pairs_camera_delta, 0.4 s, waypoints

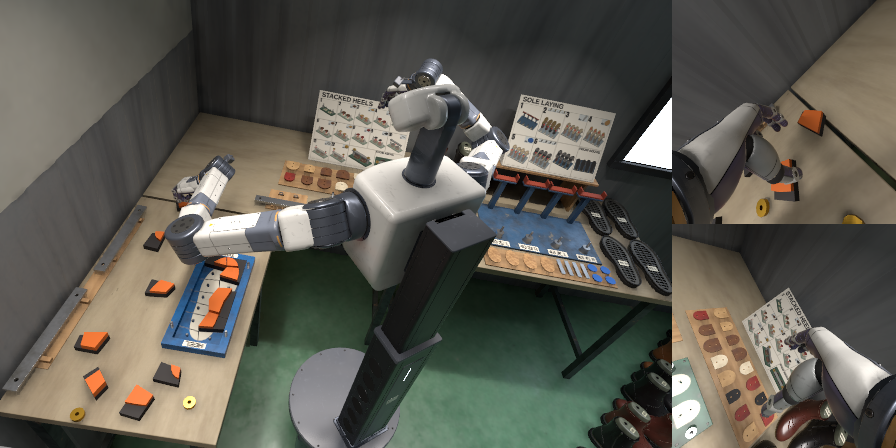R 196 -397 1482, -16 72 68, -50 -65 57, 96, tips 15 -12 123, 21 106 124, 4 106 125, -13 107 122, -28 104 102. L -491 -74 1406, -22 69 69, 93 36 -6, 71, tips 15 -4 124, 24 -90 126, 6 -89 125, -10 -40 66, -22 -39 60. Camera 1066, 16 -72 -68

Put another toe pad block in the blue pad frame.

R: position x=+0 y=+0 z=+0 rotation rx=+0.0 ry=-0.1 rz=+0.0 | L: position x=-26 y=-29 z=+24 rotation rx=+4.4 ry=-19.0 rz=-17.9 grip=-1 thumb thumb_x=+0 thumb_y=+0 thumb_z=+0 index index_x=+0 index_y=+0 index_z=+0 middle middle_x=+0 middle_y=+0 middle_z=+0 ring ring_x=+0 ring_y=+0 ring_z=+0 little little_x=+0 little_y=+0 little_z=+0
